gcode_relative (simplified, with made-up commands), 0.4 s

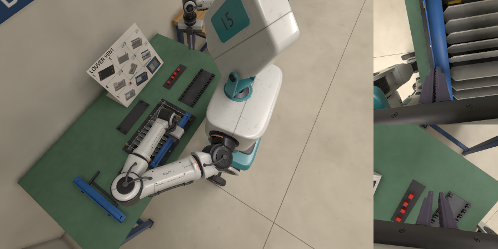R 439 -370 155, 0 -1 -100, -96 -27 1, 13. L 292 187 66, 0 5 -100, 99 -13 0, 2. Base. Camera 53 379 929, 23 -32 -92, -90 -43 -7

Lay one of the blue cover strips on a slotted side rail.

T2 G91 G1 X0.0 Y0.0 Z0.0 A0.0 B0.0 C0.0 S14.3
